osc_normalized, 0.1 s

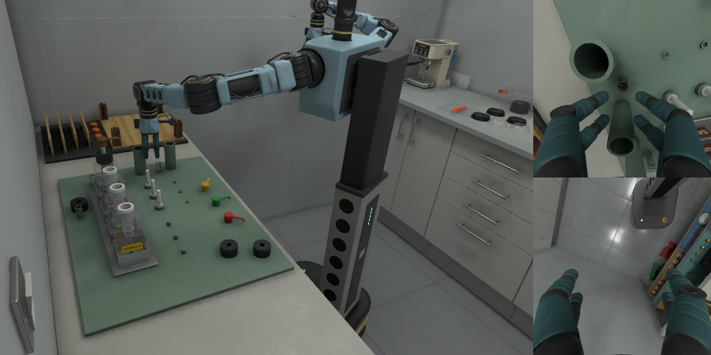R 340 -332 348, 0 0 -100, 0 100 0, 112, tips 19 -66 131, 19 66 131, -19 66 131, -19 -66 131. L 518 423 96, 0 -1 -100, -77 64 0, 34, tips 19 25 131, 19 -25 131, -19 -26 131, -19 25 131. Base. Camera -563 1245 736, 50 -72 -48, -80 -60 6

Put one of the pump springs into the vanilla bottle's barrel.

[0.000, 0.000, 0.000, 0.000, 0.000, 0.000, -1.00, 0.000, 0.000, 0.000, 0.000, 0.000, 0.000, 0.000, 0.000, 0.000, 0.000, 0.000, 0.000, -0.005, 0.005, -0.050, 0.000, 0.000, -0.014, 0.38, 0.000, 0.000, 0.000, 0.000, 0.000, 0.000, 0.000, 0.000, 0.000, 0.000, 0.000, 0.000, 0.000, 0.000, 0.000]
